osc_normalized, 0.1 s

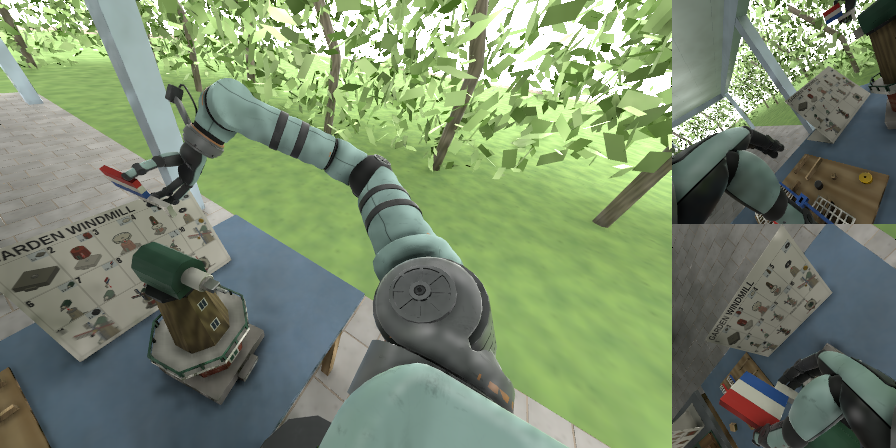R 545 -174 437, 13 98 -17, 25 -20 -95, 49, tips 13 7 105, 18 68 105, 4 69 105. L 398 359 261, 22 -35 -91, -87 35 -34, 81, tips 13 11 103, 18 -89 104, 4 -90 105. Base. Head -56 36. Camera 103 -72 667, 38 -67 -64, -82 -56 10

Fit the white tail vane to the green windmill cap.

[-0.003, 0.071, -0.009, 0.082, 0.087, -0.021, 0.14, 0.000, 0.000, 0.000, 0.000, 0.000, 0.000, 0.000, 0.000, 0.000, 0.000, 0.000, 0.000, 0.000, 0.000, 0.000, -1.00, 0.000, 0.000, 0.000, 0.000, 0.000, 0.000, 0.000, 0.000, 0.000, 0.000, 0.000, 0.000, 0.000, 0.000]
